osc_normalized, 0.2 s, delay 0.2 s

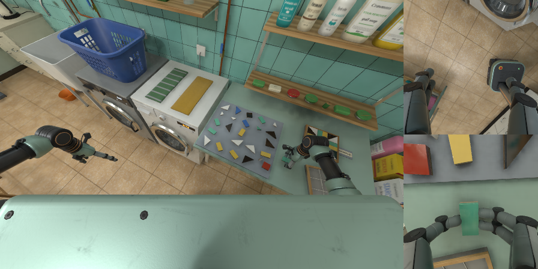R 384 -502 32, 0 -1 -100, 89 -46 0, 25, tips 0 -23 129, 12 19 130, -12 19 130. L 346 511 157, 0 0 -100, 0 -100 0, 126, tips 0 75 145, 12 -74 147, -12 -74 147. Base. Camera 119 0 801, 50 0 -87, 0 -100 0

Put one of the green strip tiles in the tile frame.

[-0.100, -0.089, -0.001, 0.002, 0.000, 0.047, 0.84, 0.000, 0.000, 0.000, 0.000, 0.000, 0.000, 0.000, 0.000, 0.000, 0.000, 0.000, 0.000, 0.000, 0.000, 0.000, -1.00, 0.000, 0.000, 0.000, 0.000, 0.000, 0.000, 0.000, 0.000, 0.000, 0.000, 0.000, 0.000]
